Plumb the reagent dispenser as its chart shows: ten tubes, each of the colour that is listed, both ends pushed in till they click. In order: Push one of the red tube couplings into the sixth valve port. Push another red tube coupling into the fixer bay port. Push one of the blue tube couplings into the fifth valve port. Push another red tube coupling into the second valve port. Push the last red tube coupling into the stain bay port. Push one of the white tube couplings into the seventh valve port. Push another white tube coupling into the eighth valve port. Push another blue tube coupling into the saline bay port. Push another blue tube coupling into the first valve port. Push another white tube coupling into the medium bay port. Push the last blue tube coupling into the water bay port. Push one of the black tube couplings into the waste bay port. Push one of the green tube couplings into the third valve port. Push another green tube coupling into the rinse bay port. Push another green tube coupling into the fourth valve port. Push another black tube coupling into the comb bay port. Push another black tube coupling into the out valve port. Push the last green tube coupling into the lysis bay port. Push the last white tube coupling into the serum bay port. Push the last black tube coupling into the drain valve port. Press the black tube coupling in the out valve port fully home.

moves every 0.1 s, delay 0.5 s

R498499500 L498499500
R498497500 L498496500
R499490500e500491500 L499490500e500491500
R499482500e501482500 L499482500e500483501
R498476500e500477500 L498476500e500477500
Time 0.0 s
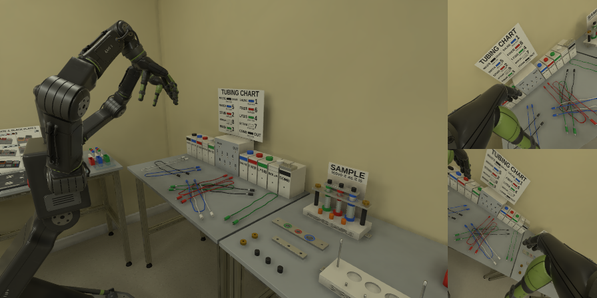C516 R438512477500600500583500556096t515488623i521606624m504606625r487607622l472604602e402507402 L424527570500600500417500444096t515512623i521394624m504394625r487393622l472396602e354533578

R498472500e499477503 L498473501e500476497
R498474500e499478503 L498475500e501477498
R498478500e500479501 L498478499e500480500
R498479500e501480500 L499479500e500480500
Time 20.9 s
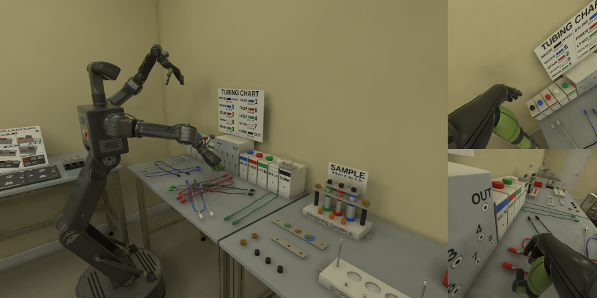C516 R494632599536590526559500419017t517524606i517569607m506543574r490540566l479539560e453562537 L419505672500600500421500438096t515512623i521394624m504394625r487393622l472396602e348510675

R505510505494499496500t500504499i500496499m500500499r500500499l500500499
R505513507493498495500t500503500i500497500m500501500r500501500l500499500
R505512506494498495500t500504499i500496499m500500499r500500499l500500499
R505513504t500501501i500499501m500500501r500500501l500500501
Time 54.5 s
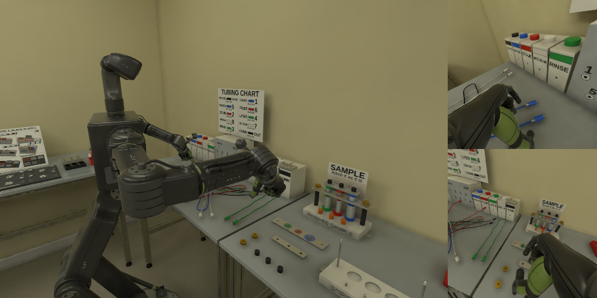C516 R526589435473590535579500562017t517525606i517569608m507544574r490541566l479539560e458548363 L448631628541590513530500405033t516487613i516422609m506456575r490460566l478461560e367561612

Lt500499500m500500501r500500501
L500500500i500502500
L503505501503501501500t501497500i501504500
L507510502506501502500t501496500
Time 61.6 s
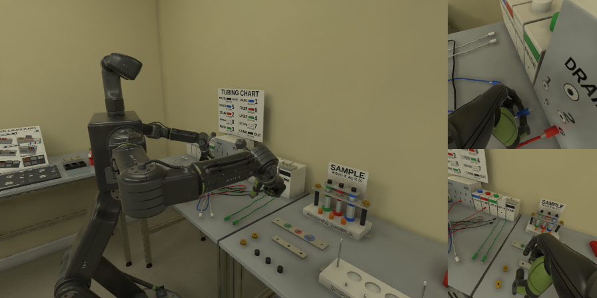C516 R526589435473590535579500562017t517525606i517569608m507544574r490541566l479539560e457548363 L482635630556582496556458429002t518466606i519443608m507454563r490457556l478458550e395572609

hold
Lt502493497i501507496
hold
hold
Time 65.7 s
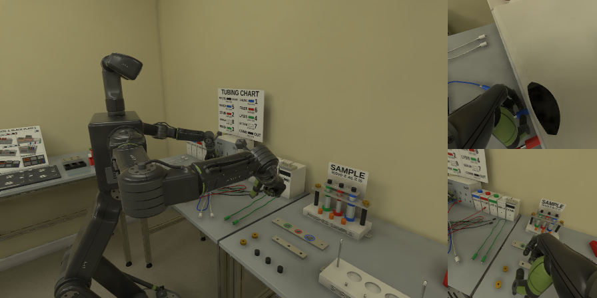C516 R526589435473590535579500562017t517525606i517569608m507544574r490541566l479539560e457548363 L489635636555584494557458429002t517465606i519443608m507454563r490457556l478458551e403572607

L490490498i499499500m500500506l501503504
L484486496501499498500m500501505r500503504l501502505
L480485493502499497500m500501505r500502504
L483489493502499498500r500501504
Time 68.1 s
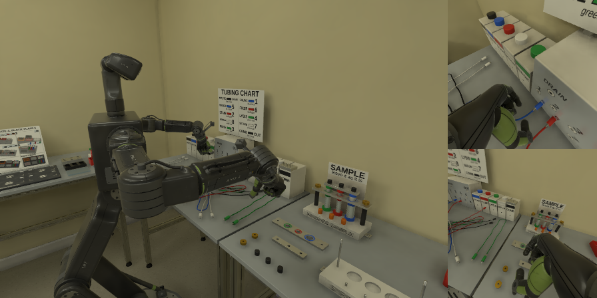C516 R526589435473590535579500562017t517525606i517569608m507544574r490541566l479539560e457548363 L476617628548586483527467409017t517476607i517430608m507457574r490460566l478461560e383562613

L491501493507524501500
L492500492507524500500
L491501491506524499500
L491502492506524498500
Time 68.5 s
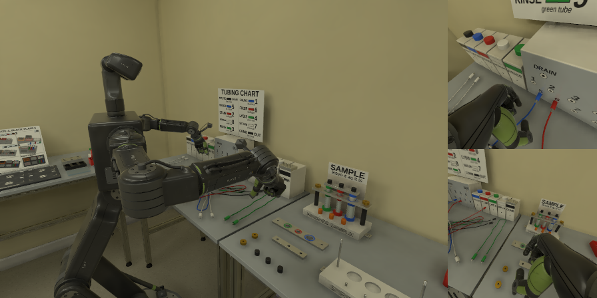C516 R526589435473590535579500562017t517525606i517569608m507544574r490541566l479539560e458548363 L472617625536590476494477403017t517476607i517430608m507457574r490460566l478461560e375560613

L491501492506524498500
L492501493506524497500
L492501493506523497500
L493501494505519497500
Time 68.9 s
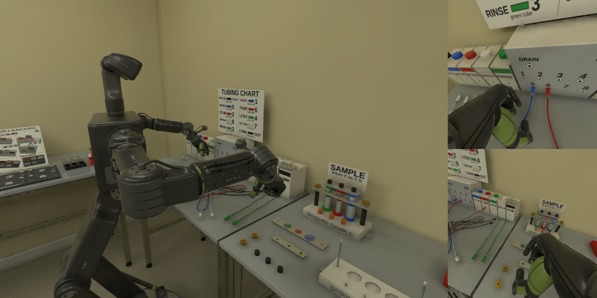C516 R526589435473590535579500562017t517525606i517569608m507544574r490541566l479539560e458548363 L468618621525593474455487412017t517476607i517430608m507457574r490460566l478461560e368558613

L495501494503513498500
L496500496501507499500
hold
hold
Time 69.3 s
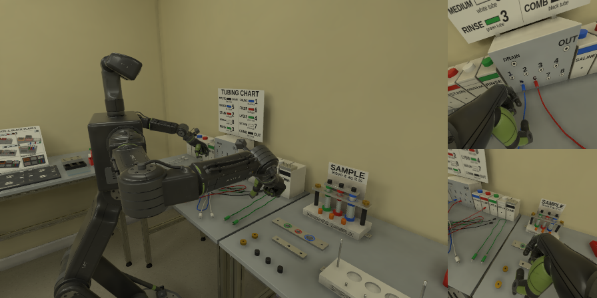C516 R526589435473590535579500562017t517525606i517569608m507544574r490541566l479539560e458548363 L465619618520595474429496430017t517476607i517430608m507457574r490460566l478461560e362556612

hold
B500499504
B500500518
L499499500 B501500536
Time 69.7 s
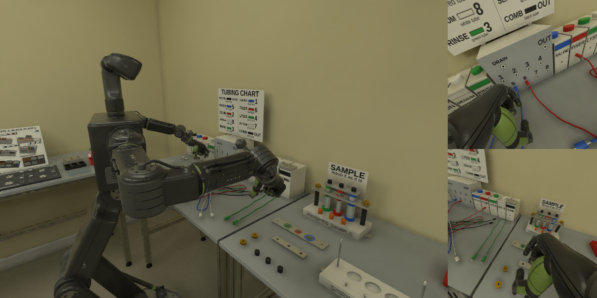C516 R526589435473590535579500562017t517525606i517569608m507544574r490541566l479539560e458548363 L463619616518595475418500443017t517476607i517430608m507457574r490460566l478461560e360555612

B501501551
B501501559
B501501560
B501501553
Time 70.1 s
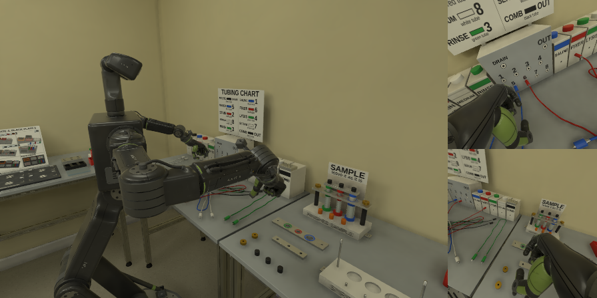C516 R527589438472590534577500563017t517525606i517569608m507544574r490541566l479539560e460548364 L461619617518595475419500441017t517476607i517430608m507457574r490460566l478461560e358555611

B501501540
B501500522
hold
hold
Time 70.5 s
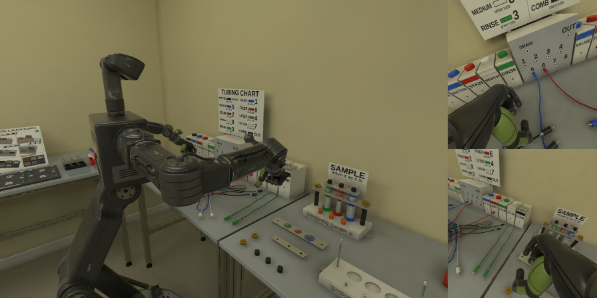C516 R533589462467590529566500575017t517525606i517569608m507544574r490541566l479539560e479548378 L437619628522595478430500428017t517476607i517430608m507457574r490460566l478461560e337555604

hold
hold
hold
L496506502
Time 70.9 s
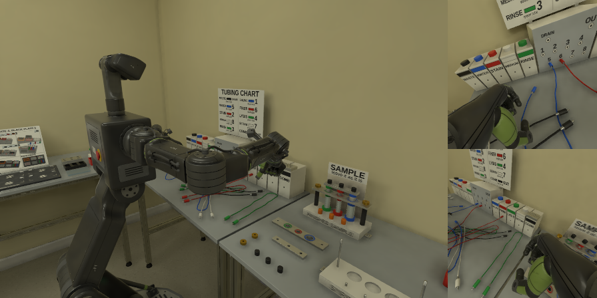C516 R534589473464590526559500580017t517525606i517569608m507544574r490541566l479539560e487548385 L426619631524595480436500423017t517476607i517430608m507457574r490460566l478461560e327555599

L494513503
L497523500
L501529498
L502525497
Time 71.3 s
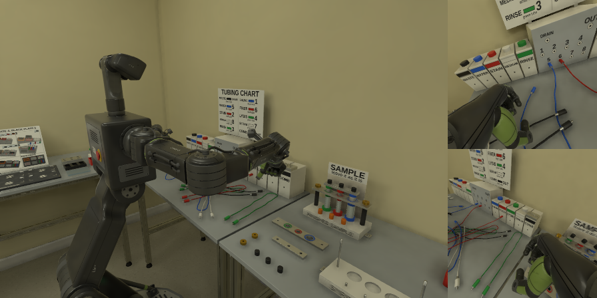C516 R534589473465590527560500580017t517525606i517569608m507544574r490541566l479539560e487548385 L426619631524595480436500423017t517476607i517430608m507457574r490460566l478461560e328555599

L501516497
L500507498
hold
hold
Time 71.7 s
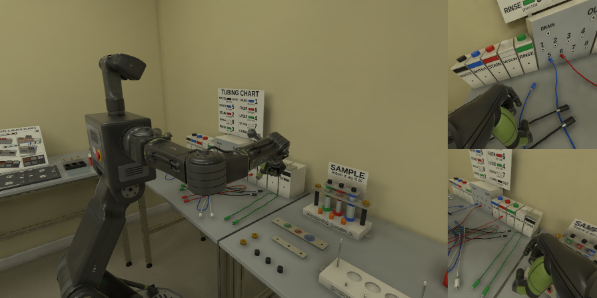C516 R534589473465590527560500580017t517525606i517569608m507544574r490541566l479539560e487548385 L425629631524595480436500423017t517476607i517430608m507457574r490460566l478461560e329557600

L500498499
L501500499t500495500i500505500
L505506497
L509513494
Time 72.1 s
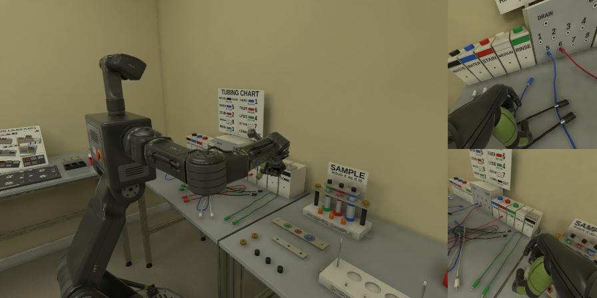C516 R534589473465590527560500580017t517525606i517569608m507544574r490541566l479539560e487548385 L426633631524595480436500423017t517476607i517430608m507457574r490460566l478461560e330559600

L511516492t500500499i500502499
L511516492t500496498i501505498m500500498r500499498l500500498
L508515494t500501499i500502499m499500500r500499500l501500500
L504514496t501497499i501505499m500500498r500500498l501500499
L501510497t500501501i499498501m500500501r500500501l500500501
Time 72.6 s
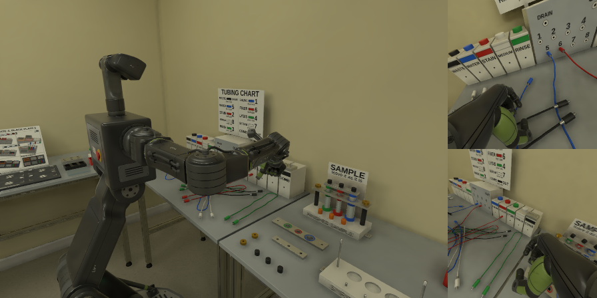C516 R534589473465590527560500580017t517525606i517569608m507544574r490541566l479539560e487548385 L427635630524595480436500423011t517472607i517435608m507457574r490460566l478461560e333561601

L500506498
Lr500500501l500500501
hold
hold
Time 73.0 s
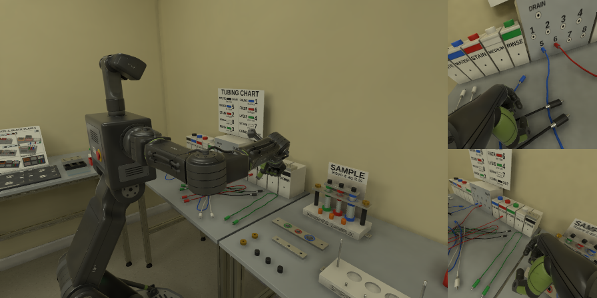C516 R534589473464590527560500580017t517525606i517569608m507544574r490541566l479539560e487548385 L432643627524595480436500423008t517470605i518438607m506457573r490459565l479461559e337566602

hold
Lt500501501
hold
L498500500
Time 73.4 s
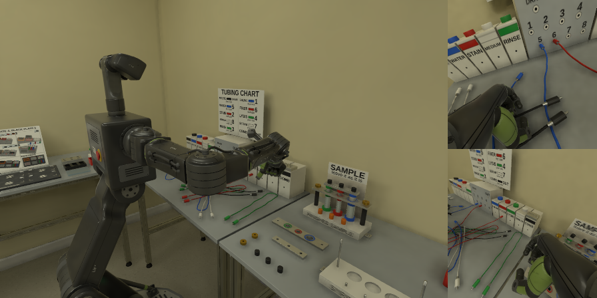C516 R534589473465590527560500580017t517525606i517569608m507544574r490541566l479539560e487548385 L432645626524595480436500423009t517470606i518436607m506457574r490459566l479461560e337567602

hold
hold
hold
hold
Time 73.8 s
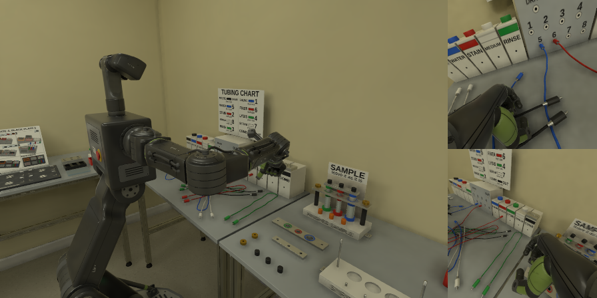C516 R534589473465590527560500580017t517525606i517569608m507544574r490541566l479539560e487548385 L432645626524595480436500423009t517470606i518436607m506457574r490459566l479461560e337567602

Lt500496500i501505500
hold
hold
Lt499497500i500505500
